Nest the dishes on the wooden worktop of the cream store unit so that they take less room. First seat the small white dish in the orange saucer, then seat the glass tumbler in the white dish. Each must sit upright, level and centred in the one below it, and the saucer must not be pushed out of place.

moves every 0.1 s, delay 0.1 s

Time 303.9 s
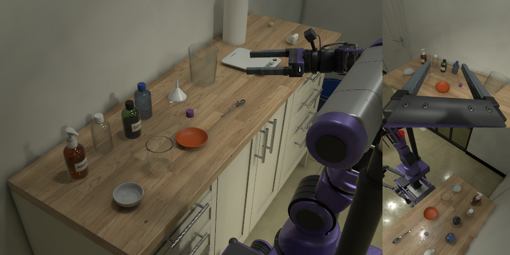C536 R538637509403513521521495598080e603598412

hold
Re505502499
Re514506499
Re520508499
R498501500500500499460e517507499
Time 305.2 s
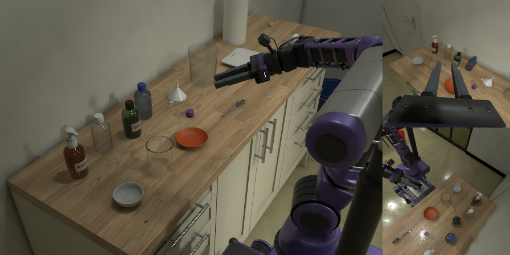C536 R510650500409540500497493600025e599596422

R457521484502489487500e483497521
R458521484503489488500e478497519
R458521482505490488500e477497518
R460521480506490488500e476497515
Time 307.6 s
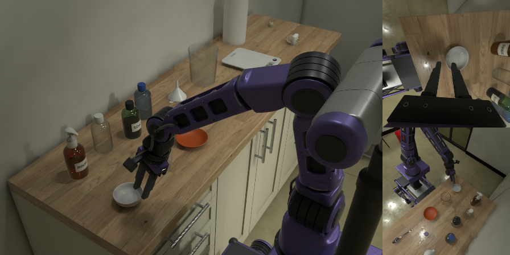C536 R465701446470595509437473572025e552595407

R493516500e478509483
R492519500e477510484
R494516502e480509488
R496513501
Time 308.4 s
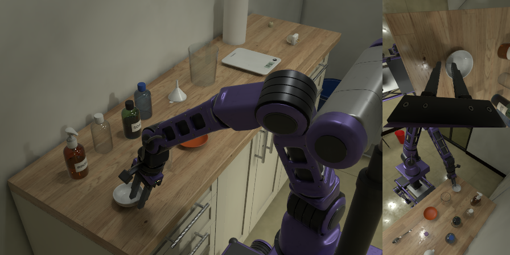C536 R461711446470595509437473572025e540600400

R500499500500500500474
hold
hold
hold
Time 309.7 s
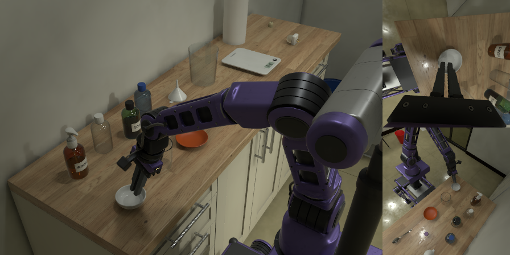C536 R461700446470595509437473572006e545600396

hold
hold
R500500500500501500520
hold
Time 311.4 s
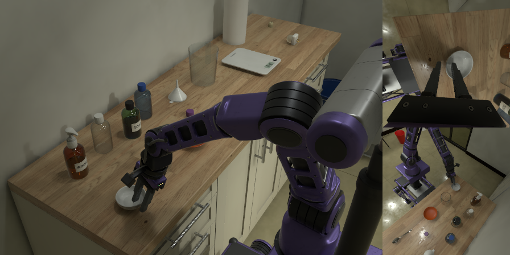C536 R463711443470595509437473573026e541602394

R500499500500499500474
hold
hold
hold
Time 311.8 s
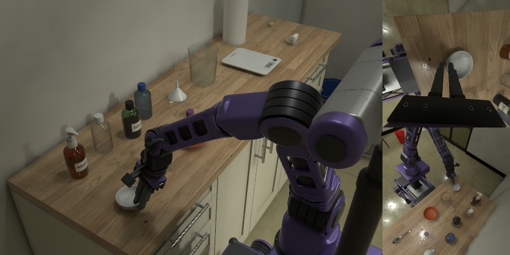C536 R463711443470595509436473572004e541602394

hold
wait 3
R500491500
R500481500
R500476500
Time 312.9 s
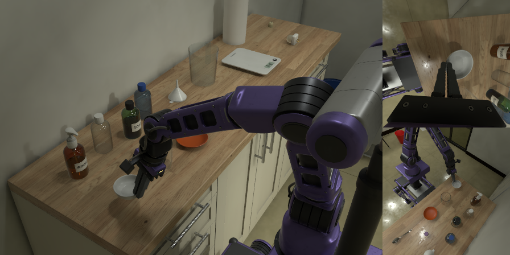C536 R463700443470595509436473572003e547600393

hold
R499489505500502500500e499503492
R498477511500504500500e497505487
R498467518500505500500e498503492
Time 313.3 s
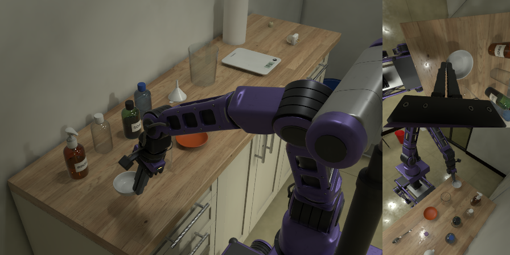C536 R463695446470595510439473574003e547601391

R500461526500507500500e497502498
R506462535500509500500e491505497
R511468541500510500500e488504501
R516478546500511500500
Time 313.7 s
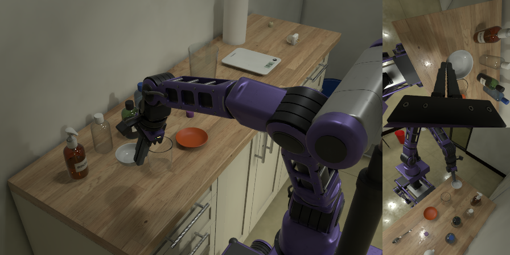C536 R465680460472595513448474581003e544602390

R521486550500512500500
R524492550500513501500
R527497549500513500500
R528502549500513500500
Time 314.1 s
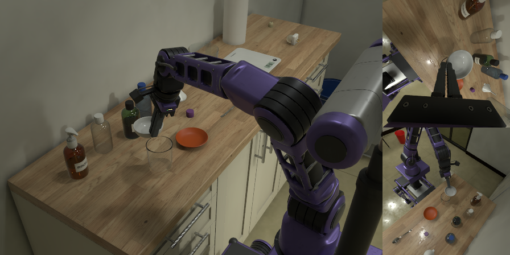C536 R475676482475595517465474590003e539601398

R528507548500513500500
R529514544500512500500
R530522539500512500500
R529530531500511500500
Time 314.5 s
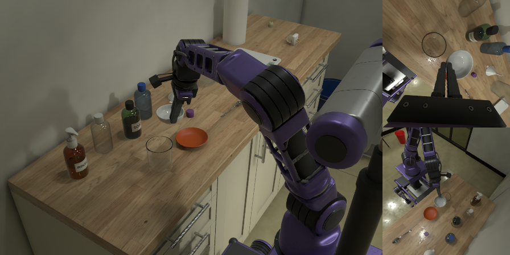C536 R486680500478595520480475595003e536601406

R526537524501509500500
R522537517501507500500
R516532511500505500500
R510525507500503500500
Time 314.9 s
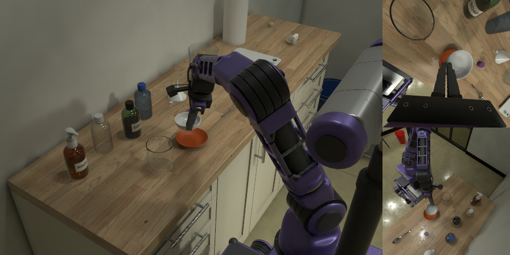C536 R498697510480595523494475597003e530603416

R505517504
R502508501
hold
R500500500
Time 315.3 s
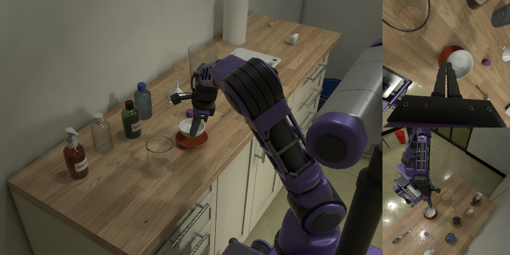C536 R499702511481595523495475597003e528604418

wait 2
R500505500500500500506
R500510500
R500512500
R500511500
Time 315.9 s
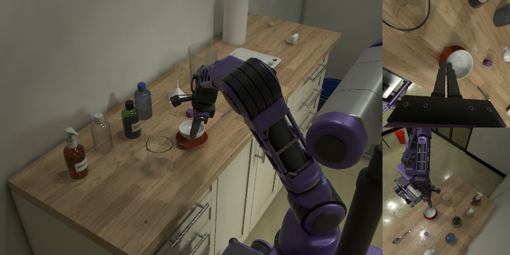C536 R499705511481595523495475597004e527605420

R500509500
R500507500
R500505500
R500504500
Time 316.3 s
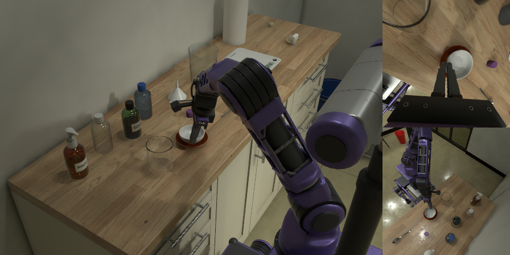C536 R499709511481595523495475597004e526605421

hold
hold
hold
R500500500500500500514
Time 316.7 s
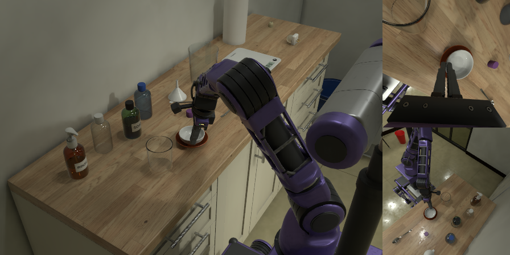C536 R499710511481595524495475597004e526605421

R500500500500500500506
hold
hold
hold
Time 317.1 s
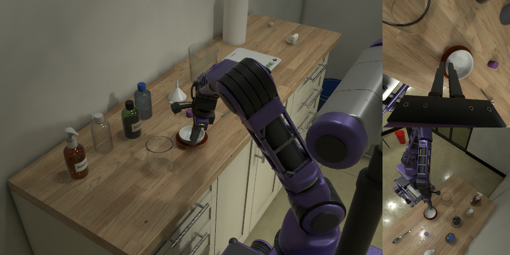C536 R499710511481595524495475597010e526605421

hold
R501493498
R502485496
R503477494499502501500
R503472492498504502520
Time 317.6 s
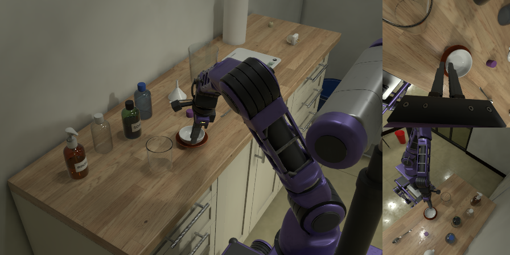C536 R500705510481595523495475597010e529603418

R501469489495508504500
R497470487493512505500e506498486
R491475487492514506500
R486480487492514506500
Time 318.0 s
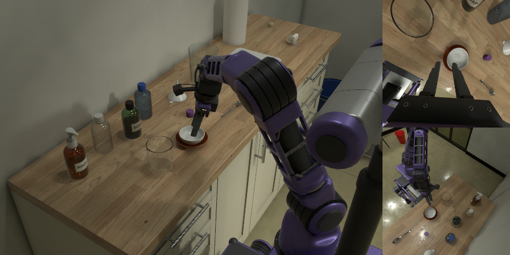C536 R499692505477596519511483598030e533602412

R482485488491514506500
R476489487491514507500
R474494487492513506500
R474497487494511505500
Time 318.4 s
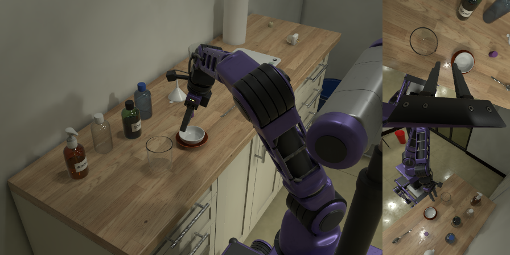C536 R492686500472595513530496595030e532603410

R478501491496507503500
R485504495498503502500
R493504498
hold
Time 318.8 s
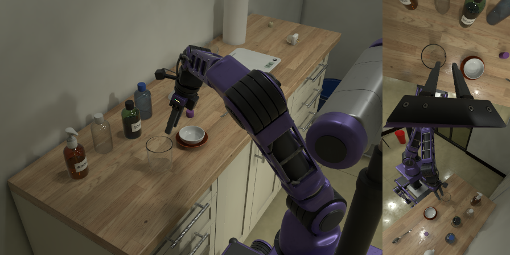C536 R482686496469595510541504591030e528605408

hold
hold
hold
R497508501
R495516502
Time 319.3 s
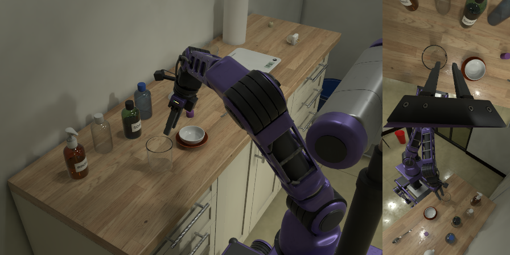C536 R482687496468594510541504591030e527605409

R494520503
R493520503
R493518502
R495514502
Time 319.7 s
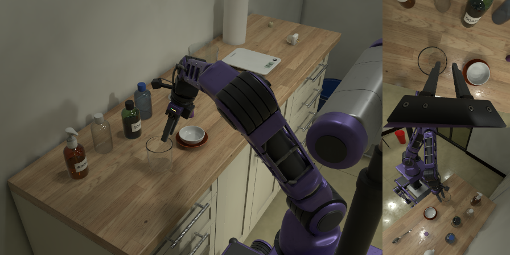C536 R479696497469595509541504591030e523608411

R497510501
R498508500
R499504500
hold
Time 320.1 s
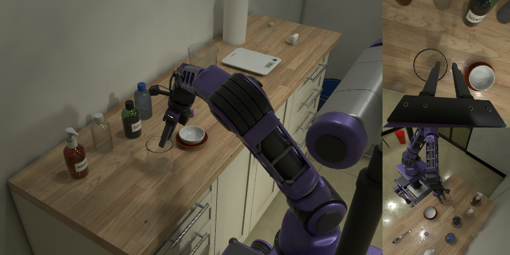C536 R477700497469594509541504591030e521609412

hold
R500500500500500500470
hold
hold
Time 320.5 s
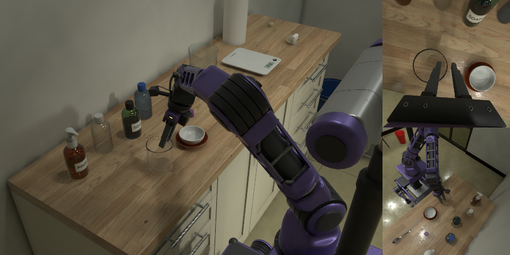C536 R477700497468594510541504591011e521609412

hold
hold
hold
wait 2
R500493500
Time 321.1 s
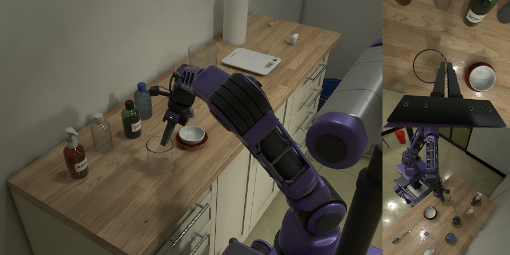C536 R477700497468594509541505591005e521609412

R500485500
R500478500
R500474500
R500475500
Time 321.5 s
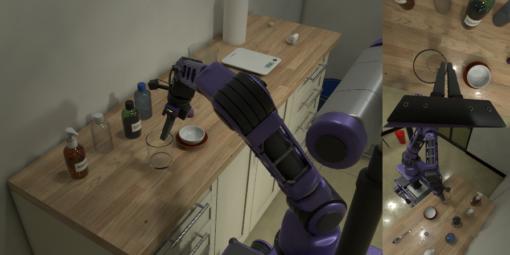C536 R478692497469595510541504591005e524607411

R499480500
R500489500
hold
R500499500
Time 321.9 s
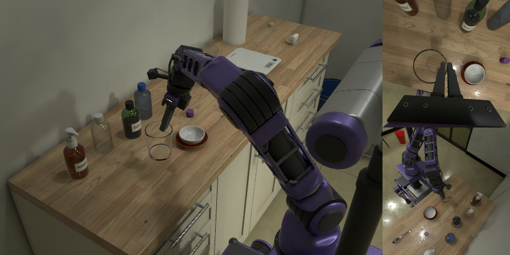C536 R477686497469594510541504591005e526606410

hold
R501499501500501500500
R508499509500503500500e496502504
R516498518499505501500
R525498528499509501500
R531497535499514500500
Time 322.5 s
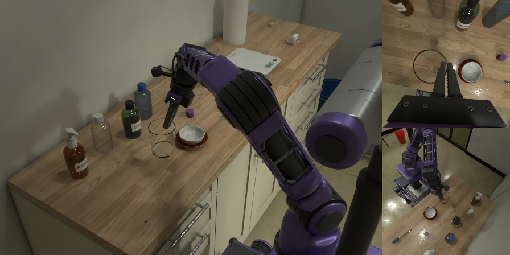C536 R482686503469594511546505589005e525606414

R534498538500516500500
R535499538500516500500
R531499534500514500500
R526501529500510501500
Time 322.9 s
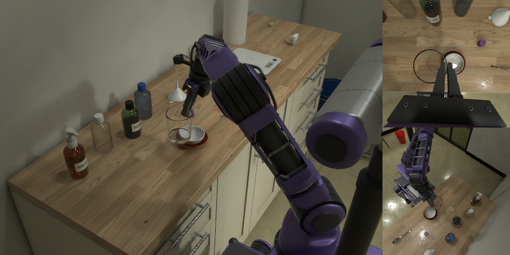C536 R497685520472595518566505575005e522608424

R518504520500506501500
R511506513
R504504505e495504505
R502500501e496503501
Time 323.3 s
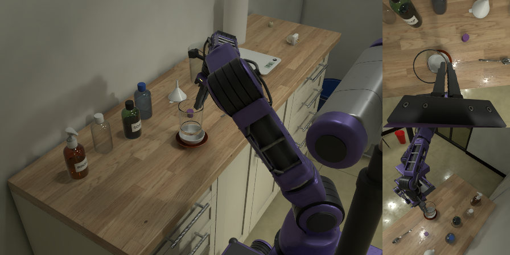C536 R504688528473594520571506570005e520610429

Re499500500
hold
hold
hold
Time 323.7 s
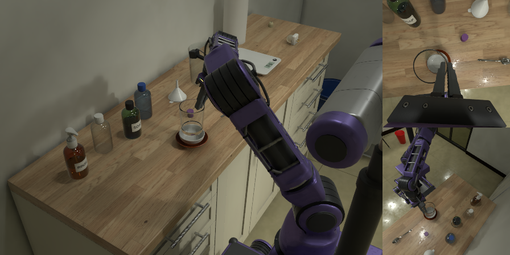C536 R504688528473594520571506570005e520610429

hold
R500505501
R500510501
R500512501
R500510500
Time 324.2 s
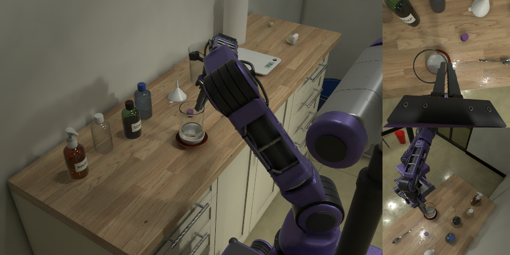C536 R504691528473594520571506570005e519610430

R500508500
R500507500
R500505500
R500503500
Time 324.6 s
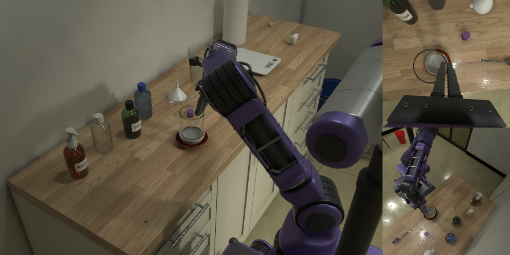C536 R504695528473594520571506570005e518611431

hold
hold
R500501500500500499521
hold
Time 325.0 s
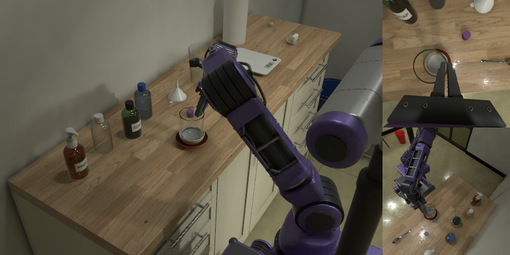C536 R504695528473594520571506570005e518611431

R500501500
hold
R502495499
R504485497
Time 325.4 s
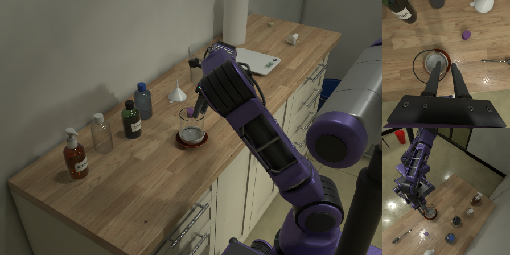C536 R504695528474594519571505570026e518611431

R507473494
R510463492
R512458491500501500540
R512458491500501500540
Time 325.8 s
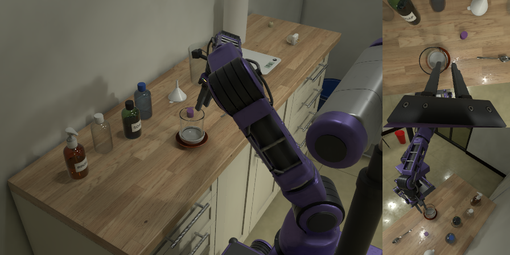C536 R508682525474594520571505570026e525606425

R510463492499500500540
R509471494499500500538
R506481496
R502492498
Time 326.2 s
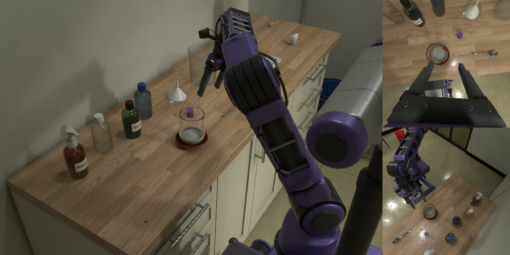C536 R512667522474594520572505569077e530603421

hold
hold
hold
hold
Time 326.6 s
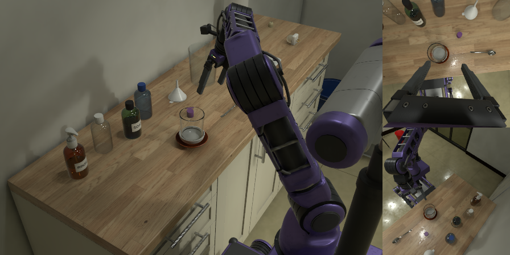C536 R512666522474594520572506570080e530603422

hold
hold
hold
hold
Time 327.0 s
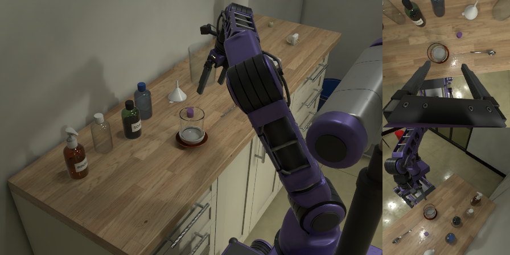C536 R512666522474594520572506570080e530603422

hold
hold
hold
hold
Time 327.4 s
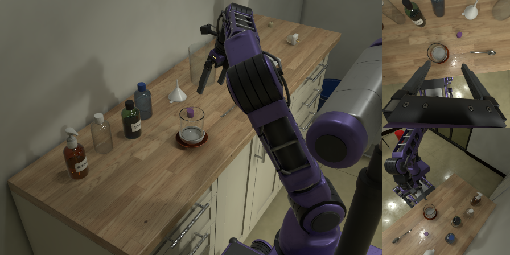C536 R512666522474594520572506570080e530603422

done
